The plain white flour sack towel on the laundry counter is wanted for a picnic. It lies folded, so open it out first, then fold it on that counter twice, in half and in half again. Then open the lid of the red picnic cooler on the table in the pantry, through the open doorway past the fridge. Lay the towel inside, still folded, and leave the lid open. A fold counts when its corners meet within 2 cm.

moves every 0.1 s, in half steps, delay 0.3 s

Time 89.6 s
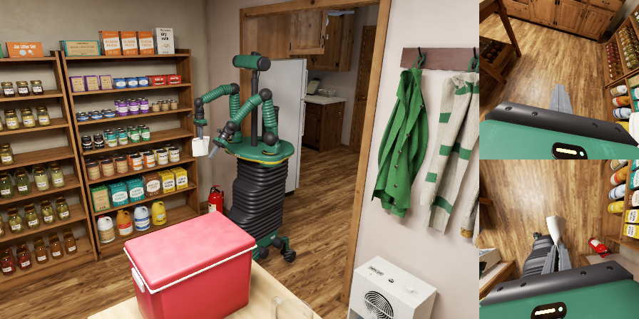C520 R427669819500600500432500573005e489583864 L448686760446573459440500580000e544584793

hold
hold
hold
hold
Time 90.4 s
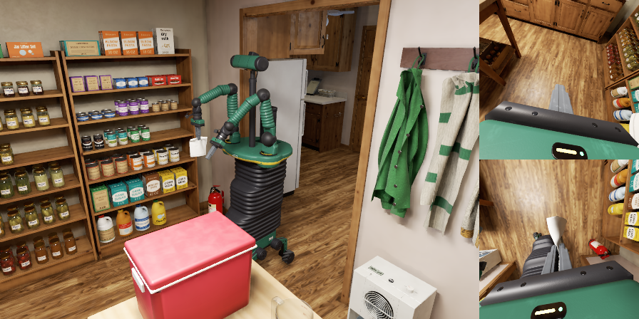C520 R424669816500600500432500573005e485583861 L444686757446573459440500580000e540584790

B504498503
B508495506
B511493509
B515491512
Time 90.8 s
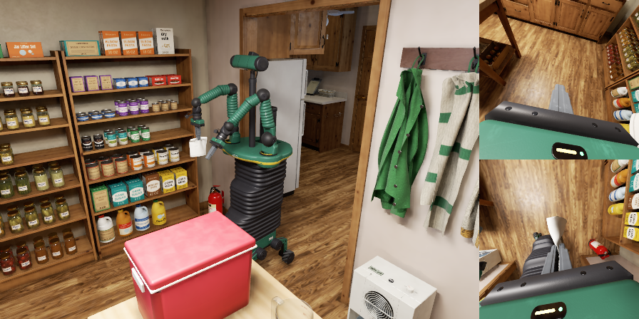C520 R424669816500600500432500573005e485583861 L444686757446573459440500580000e540584789

B519489515
B523487518
B527485521
B531483524
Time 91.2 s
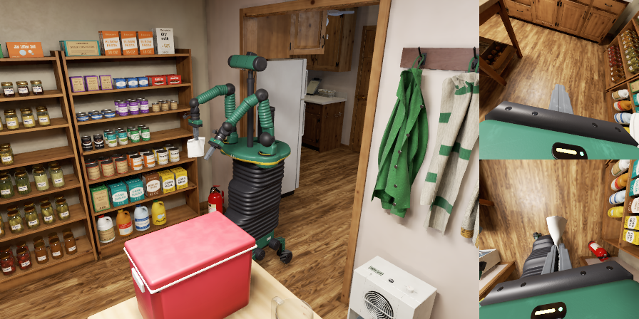C520 R419669812500600500430500571005e479583858 L442686754447573457438500578000e536584789

B534482527
B538480529
B541478532
B544476535
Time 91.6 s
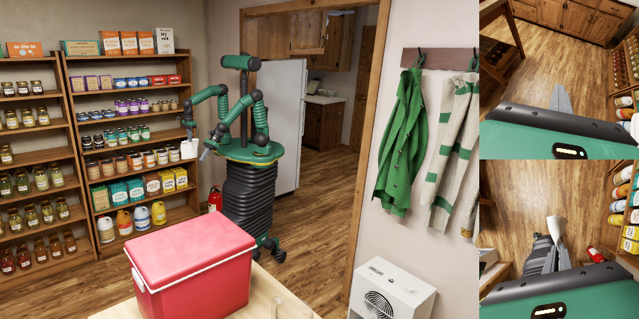C520 R408669802500600500426500567005e465583852 L434686745449573454433500574000e526584786

B547474537
B549473538
B552472540
B555471543
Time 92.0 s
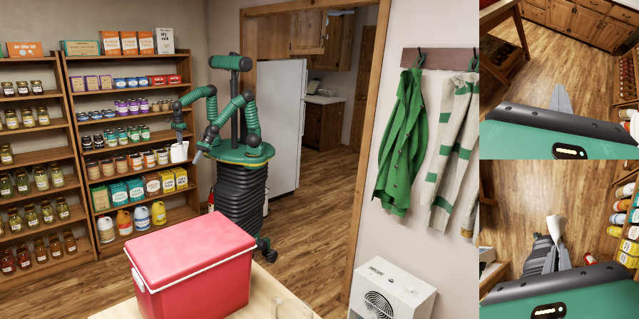C520 R393669785500600500419500559005e445583840 L424686731454573449426500567000e512584780

B557470545
B558469546
B560468547
B562468548
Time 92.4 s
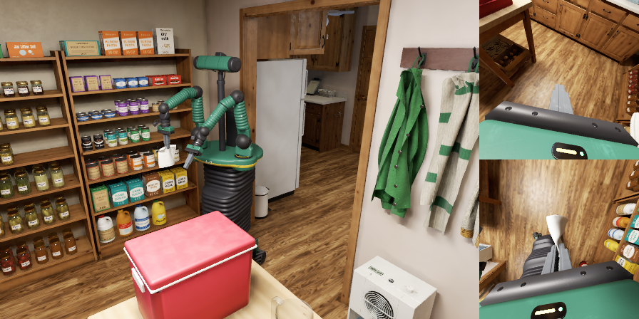C520 R375669761500600500413500549005e420583822 L413686712461573444418500557000e494584771

B563467549
B564466550
B565466550
B566466551
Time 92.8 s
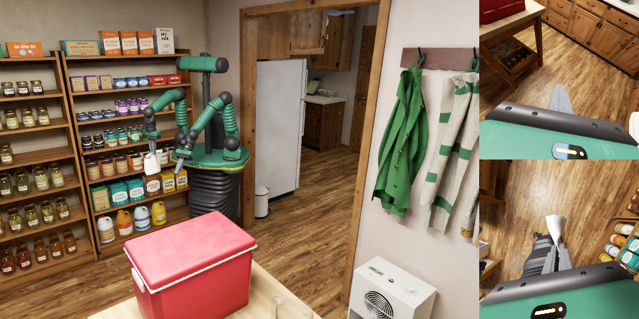C520 R359669731500600500407500536005e395583798 L404686688469573439411500545000e476584758

B566465551
B566465551
B566466551
B565466551
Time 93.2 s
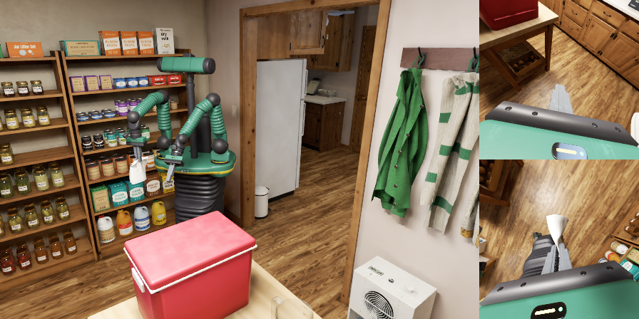C520 R347669697500600500402500521005e372583768 L398686660479573435405500530000e458584741

B564466550
B563467549
B562468548
B561468547
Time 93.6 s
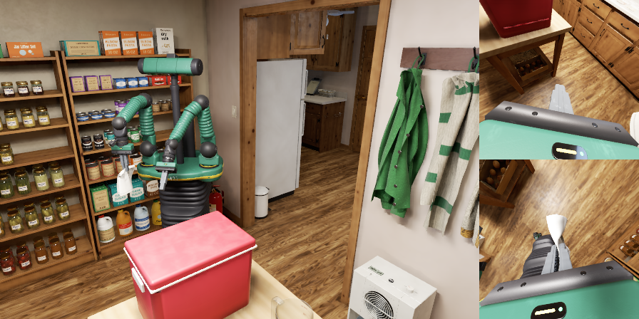C520 R340669660500600500400500505005e354583735 L396686632490573433401500515000e443584722

B559469546
B557470545
B555471543
B552472541
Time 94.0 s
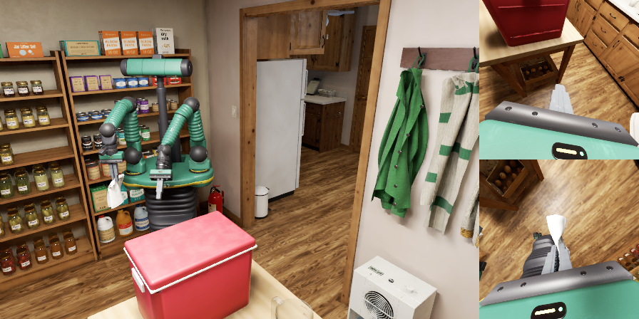C520 R339669625500600500400500490005e341583701 L399686605500573432400500500000e431584701

B549473539
B547475537
B544476534
B541478532
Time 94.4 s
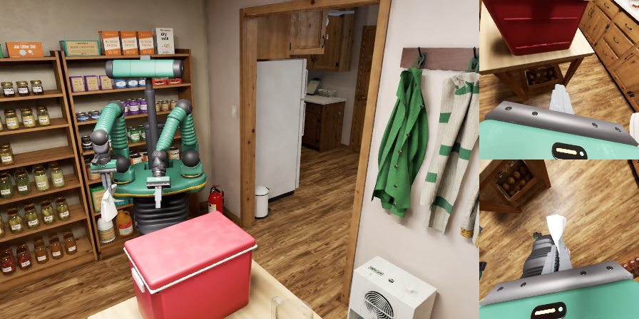C520 R343669593500600501403500477005e335583669 L405686582509573432401500487000e424584682

B538480530
B534481527
B530483524
B527485521
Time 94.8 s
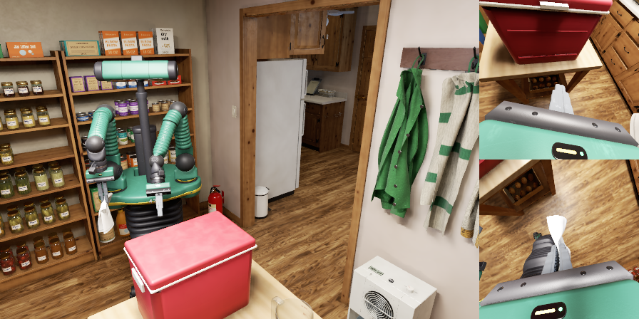C520 R349669569500600501406500467005e333583643 L411686564516573434403500476000e420584665

B524487518
B520489515
B516491513
B512493510
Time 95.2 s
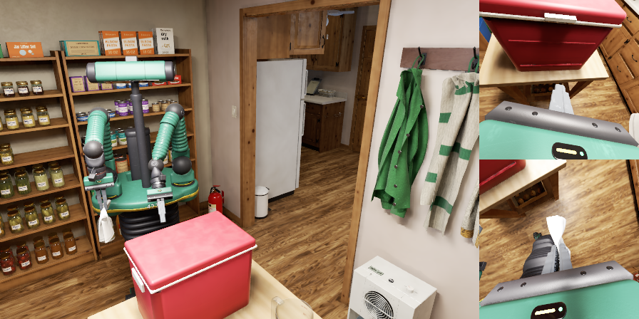C520 R355669552500600501409500460005e333583625 L417686552521573435405500469000e418584654

B508495506
hold
hold
hold
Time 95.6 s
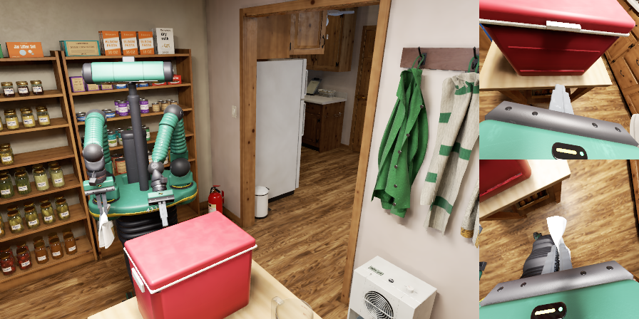C520 R359669543500600501410500456005e334583615 L421686546524573436406500465000e418584647

hold
hold
hold
hold
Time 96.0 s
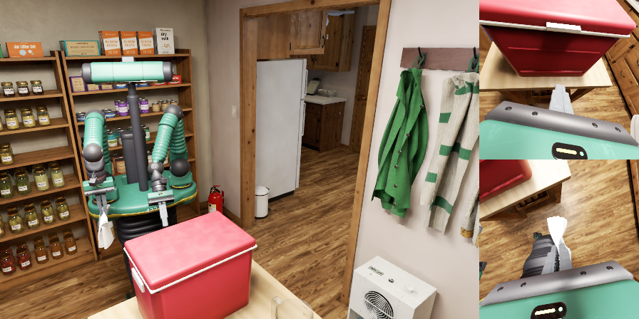C520 R359669542500600500410500456005e334583614 L421686545524573436406500465000e418584646

hold
hold
hold
hold
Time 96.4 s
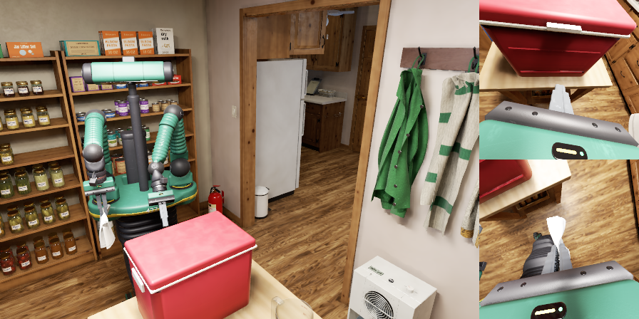C520 R359669542500600500410500456005e334583614 L421686545524573436406500465000e418584646

hold
hold
hold
hold
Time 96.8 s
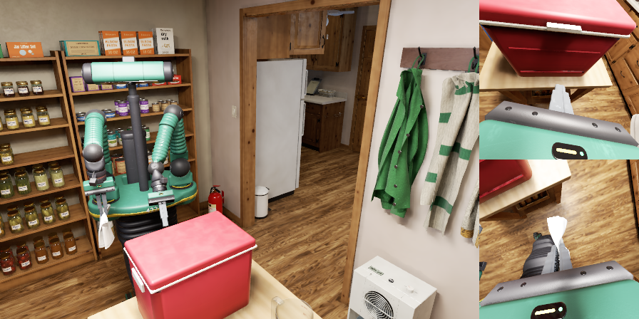C520 R359669542500600500410500456005e334583614 L421686545524573436406500465000e418584646

hold
hold
hold
hold
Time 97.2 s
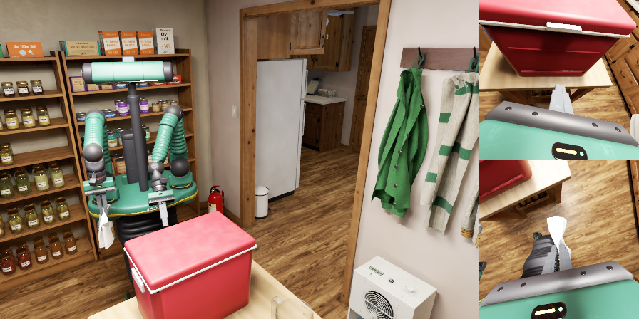C520 R359669542500600500410500456005e334583614 L421686545524573436406500465000e418584646

hold
hold
hold
hold
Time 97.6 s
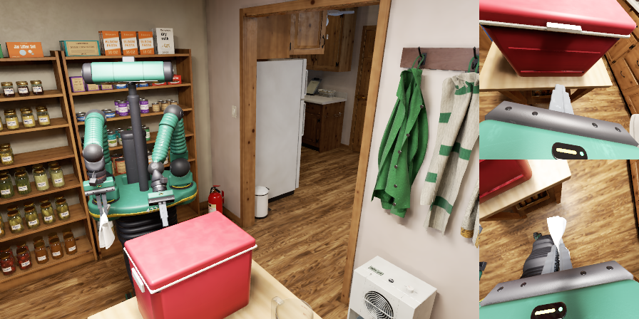C520 R359669542500600500410500456005e334583614 L421686545524573436406500465000e418584646

hold
B501500501
B509503511
B523509526
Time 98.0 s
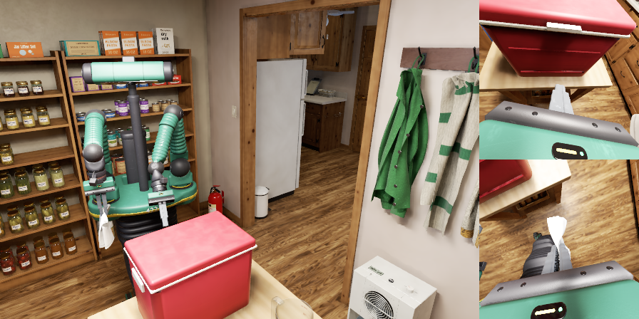C520 R359669542500600500410500456005e334583614 L421686545524573436406500465000e418584646

B534514539
B538515543
B533513538
B520508524
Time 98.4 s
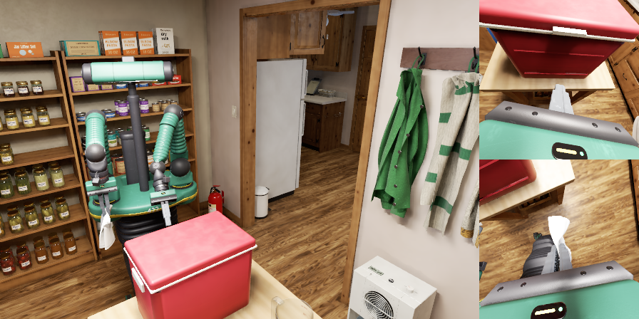C520 R365669540501600500412501452005e339583609 L427685545527573437408501461000e421584645

hold
hold
hold
hold
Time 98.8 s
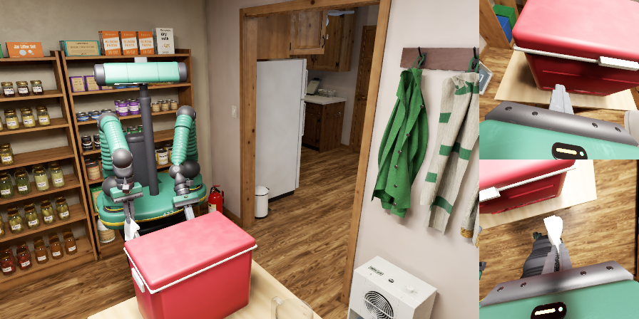C520 R392670528499600501418499443005e354583597 L454687541532574441413499452000e433584641

hold
hold
hold
hold
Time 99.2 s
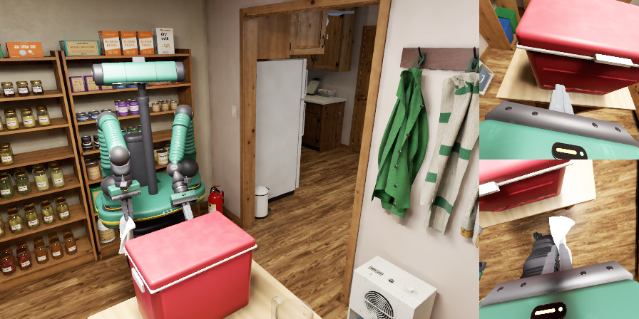C520 R389669530500600500418500443005e354583597 L450686542533573440413500452000e432584641

hold
hold
hold
hold
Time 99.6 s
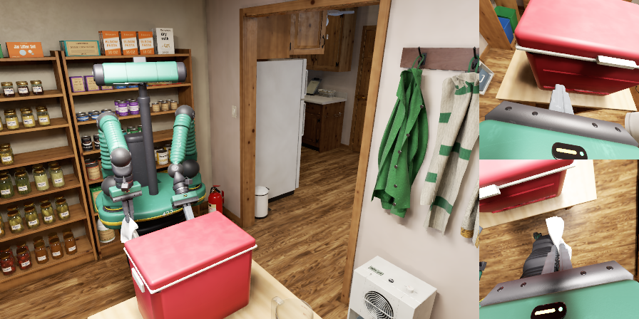C520 R390669530500600500418500443005e354583597 L451686542533573440413500451000e433584641

hold
hold
hold
hold
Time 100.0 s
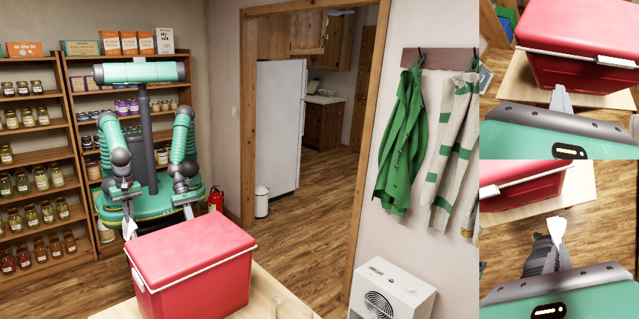C520 R390669530500600500418500443005e354583597 L451686542533573440413500451000e433584641

hold
hold
hold
hold
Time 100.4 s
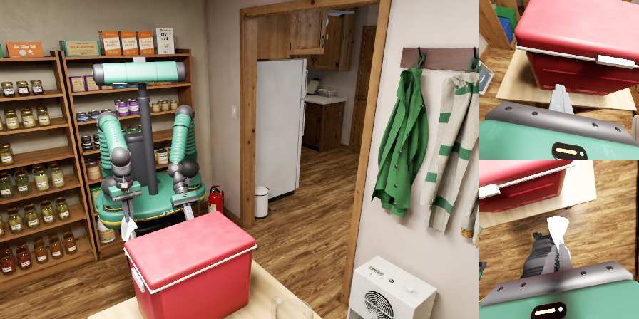C520 R390669530500600500418500443005e354583597 L451686542533573440413500451000e433584641

hold
hold
hold
hold
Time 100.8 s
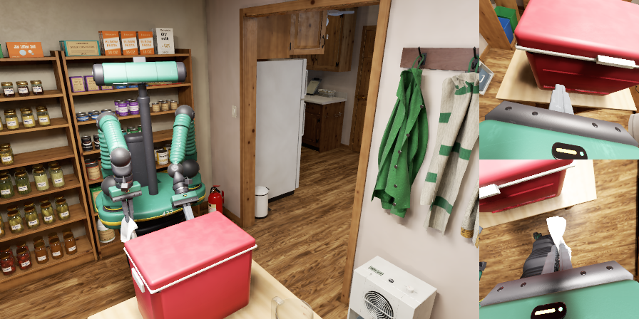C520 R390669530500600500418500443005e354583597 L451686542533573440413500451000e433584641

R500492502 L500492502
R500478502e500482500 L500478502e500482500
R500462504e500464500 L500462502e500464498
R500450504e500454500 L500448504e500454502
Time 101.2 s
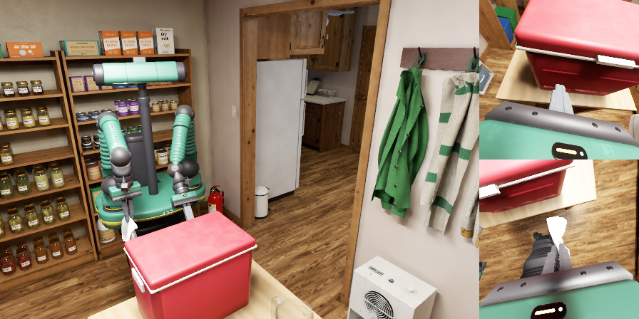C520 R390669530500600500418500443005e354583597 L451686542533573440413500451000e432584642

R498446504e500456502 L498444504e498456506
R498446504e500458500 L500448504e498456504
R500452504e500458498 L500452502e498458500
R500456502e500458498 L500456502e500458498
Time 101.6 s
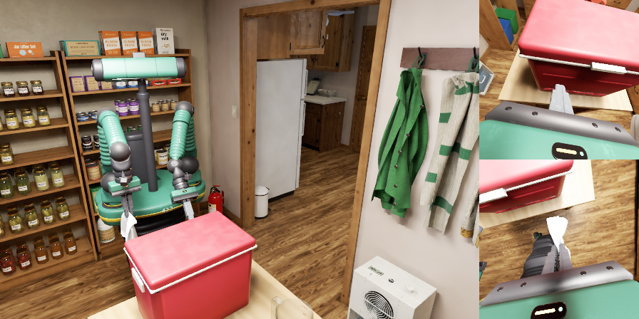C520 R390662530500600500418500443005e354577597 L451679542533573440413500452000e432578642

R500456500e500458498 L500456502e500458498
R500458502e500458498 L500458502e502458496
R500468504e500458496 L498466502e506460490
R500484504e500474496 Le506476490
